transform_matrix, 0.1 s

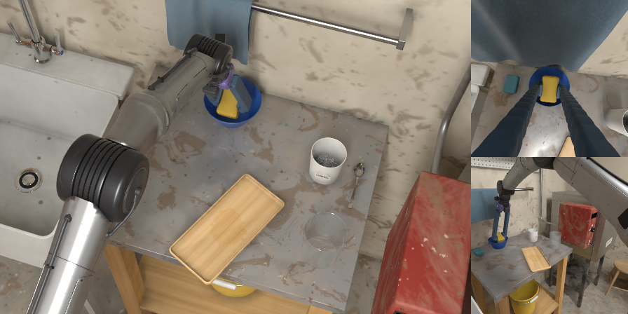R 714 -809 105, 28 -28 -92, -71 -71 0, 47. Camera -222 -311 1634, 44 -24 -87, -46 -89 1
matrix: 0.648 -0.709 0.279 0.714 -0.649 -0.705 -0.285 -0.809 0.398 0.004 -0.917 0.105; gripper: 0.047

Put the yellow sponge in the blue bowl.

matrix: 0.646 -0.707 0.287 0.723 -0.644 -0.707 -0.291 -0.817 0.409 0.004 -0.913 0.077; gripper: 0.046
